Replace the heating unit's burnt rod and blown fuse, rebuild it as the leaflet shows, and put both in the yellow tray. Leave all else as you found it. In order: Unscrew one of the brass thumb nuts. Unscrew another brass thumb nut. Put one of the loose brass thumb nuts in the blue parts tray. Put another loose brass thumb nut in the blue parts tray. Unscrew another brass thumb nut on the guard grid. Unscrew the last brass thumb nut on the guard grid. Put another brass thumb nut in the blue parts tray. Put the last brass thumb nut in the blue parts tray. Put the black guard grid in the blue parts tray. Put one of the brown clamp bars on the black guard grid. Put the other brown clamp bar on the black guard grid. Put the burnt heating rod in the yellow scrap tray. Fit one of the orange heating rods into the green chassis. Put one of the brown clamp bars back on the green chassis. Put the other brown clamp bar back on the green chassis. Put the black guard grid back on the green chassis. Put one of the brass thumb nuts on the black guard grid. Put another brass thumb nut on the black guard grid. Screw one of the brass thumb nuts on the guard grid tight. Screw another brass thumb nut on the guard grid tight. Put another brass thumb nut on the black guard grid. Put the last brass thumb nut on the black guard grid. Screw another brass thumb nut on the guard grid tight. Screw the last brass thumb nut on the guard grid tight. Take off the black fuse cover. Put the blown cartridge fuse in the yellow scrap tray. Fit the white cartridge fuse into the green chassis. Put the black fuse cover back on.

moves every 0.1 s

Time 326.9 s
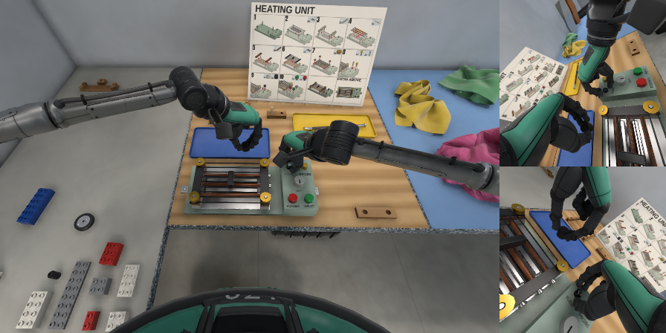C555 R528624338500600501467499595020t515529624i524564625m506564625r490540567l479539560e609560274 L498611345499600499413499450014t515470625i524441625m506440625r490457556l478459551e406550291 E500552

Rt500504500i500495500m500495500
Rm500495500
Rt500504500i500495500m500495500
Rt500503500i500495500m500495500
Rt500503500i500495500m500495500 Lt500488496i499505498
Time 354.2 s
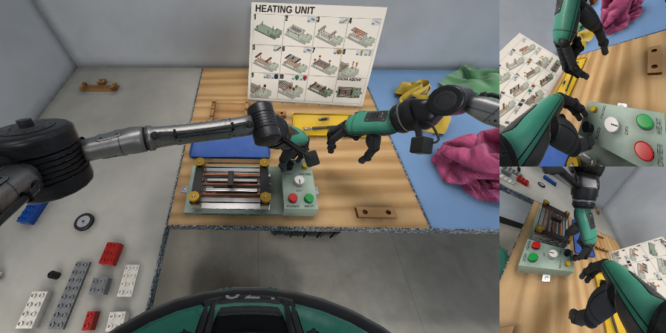C555 R562611338499600501414499551060t515509624i524584626m507584625r490540566l478539559e624541258 L528622340499600497429497429036t515479625i524428626m506427625r490459565l478460559e430561297 E500552

L489474497
R500498498 L478473495500501500500
R500493493500502500500 L463478493
R501488487500505500500 L452484491500502499500e454487485
R502485484500506500500 L448487489500502499500e451486480
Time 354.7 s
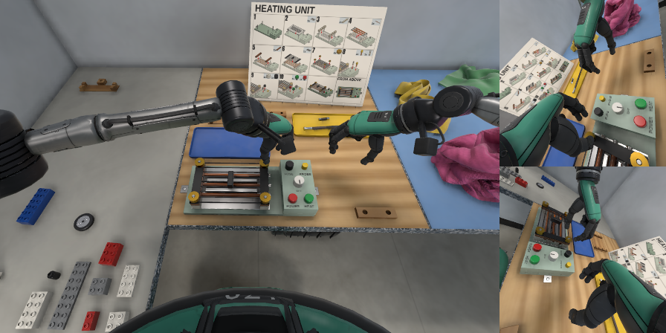C555 R563608335499600501416499554060t515509624i524584626m507584625r490540566l478539559e625539255 L513610337499600498428498431036t515479625i524428626m506427625r490459566l479461560e414556294 E500552

R502484482500506500500 L448488488500502500500e453486476
R503483482499507500500 L449489488500503500500e455486472
R503483483500507500500 L449488488
R502486485500505500500 L448489489500502501500
R502489487499504500500 L448489489500502501500
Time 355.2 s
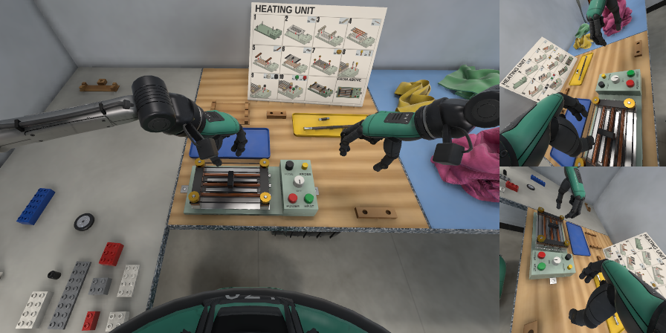C555 R564600326499600501423499564060t515509624i524584626m507584625r490540566l478539559e628534244 L485603330499600499425499433036t515479625i524428626m506427625r490459566l479461560e390548278 E500552

R501494492 L451489490500502500500
R500498497500501500500 L456490490500502500500
L466492493
L477496495499501500500
L489499498
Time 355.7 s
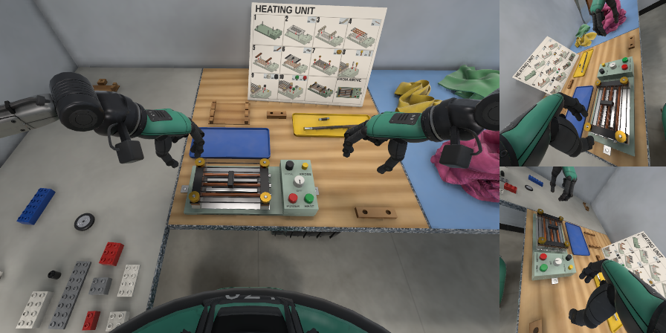C555 R564598324499600501425499566060t515509624i524584626m507584625r490540566l478539559e629533242 L464599326500600500424500436036t515479625i524428626m506427625r490459566l479461560e378541261 E500552

L496499500
hold
L500500500
hold
hold
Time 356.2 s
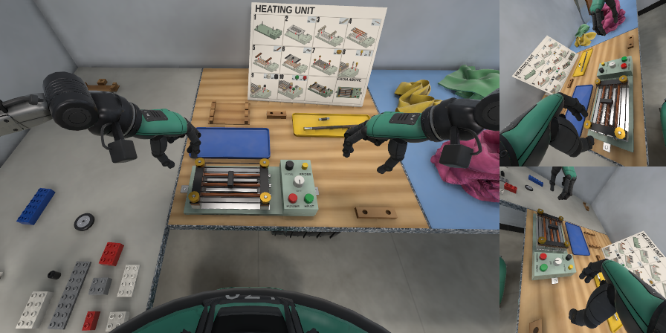C555 R564598324499600501424499566060t515509624i524584626m507584625r490540566l478539559e629533242 L463599326500600499423499436036t515479625i524428626m506427625r490459566l479461560e378540260 E500552

hold
hold
hold
hold
